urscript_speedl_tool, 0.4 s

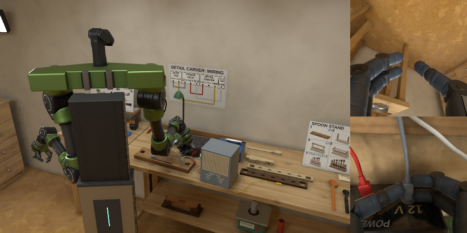R 72 1144 1893, 3 100 7, -94 0 34, 7, tips 0 -13 128, 12 11 130, -12 11 130. L -799 1043 1648, -4 95 31, -99 0 -15, 15, tips 0 17 145, 12 -16 146, -12 -16 146. Base. Camera 2030, 0 42 91, 100 0 0

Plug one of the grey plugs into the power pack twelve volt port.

speedl(in_tool([0.016, 0.001, -0.001, 0.00, 0.00, 0.00]), a=5) # right
rq_move(255) # right
set_thumb([0.000, 0.004, -0.005]) # right
set_index([0.000, 0.002, 0.003]) # right
set_middle([0.000, 0.000, 0.000]) # right
speedl(in_tool([0.000, 0.000, 0.000, 0.00, 0.00, 0.00]), a=5) # left
rq_move(223) # left
set_thumb([0.000, 0.000, 0.000]) # left
set_index([0.000, 0.000, 0.000]) # left
set_middle([0.000, 0.000, 0.000]) # left
set_base([0.000, 0.000, 0.000])
